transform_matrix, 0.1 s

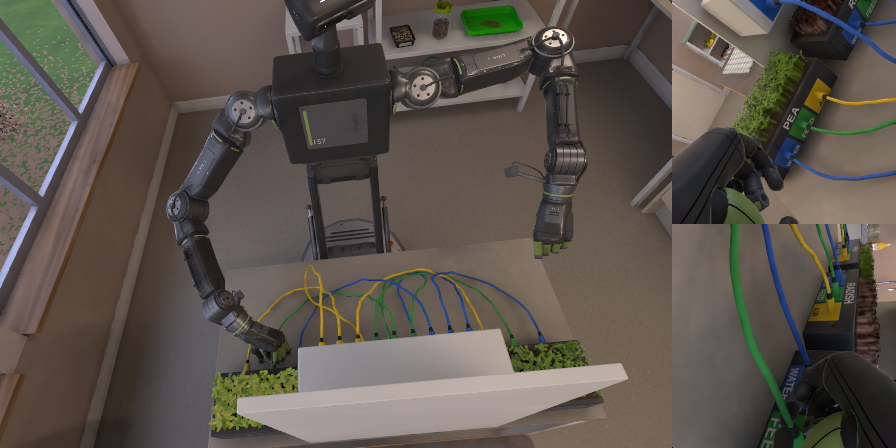R 580 -231 28, 65 0 -76, 0 100 0, 0, tips 19 37 104, 20 54 105, 7 44 67, -10 41 59, -22 41 54. L 403 466 192, 8 17 -98, -91 42 0, 12, tips 17 -28 107, 17 -67 108, 6 -43 74, -10 -40 66, -21 -39 59. Base. Camera 830 13 1035, -56 -4 -83, 7 99 -10
right matrix: -0.762 -0.002 0.647 0.580 -0.003 1.000 0.000 -0.231 -0.647 -0.002 -0.762 0.028; gripper: 0.000; thumb: 0.019 0.037 0.104; index: 0.020 0.054 0.105; middle: 0.007 0.044 0.067; ring: -0.010 0.041 0.059; little: -0.022 0.041 0.054
left matrix: -0.418 -0.905 0.077 0.403 -0.889 0.425 0.174 0.466 -0.190 0.004 -0.982 0.192; gripper: 0.012; thumb: 0.017 -0.028 0.107; index: 0.017 -0.067 0.108; middle: 0.006 -0.043 0.074; ring: -0.010 -0.040 0.066; little: -0.021 -0.039 0.059
base: 0.000 0.000 0.000

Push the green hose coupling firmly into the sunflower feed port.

right matrix: -0.763 0.000 0.647 0.577 0.000 1.000 0.000 -0.229 -0.647 0.000 -0.763 0.030; gripper: 0.013; thumb: 0.018 0.027 0.109; index: 0.018 0.067 0.108; middle: 0.007 0.044 0.074; ring: -0.010 0.041 0.062; little: -0.022 0.040 0.057
left matrix: -0.418 -0.905 0.077 0.405 -0.889 0.425 0.174 0.466 -0.190 0.004 -0.982 0.191; thumb: 0.017 -0.027 0.106; index: 0.017 -0.066 0.108
base: 0.000 0.000 0.001
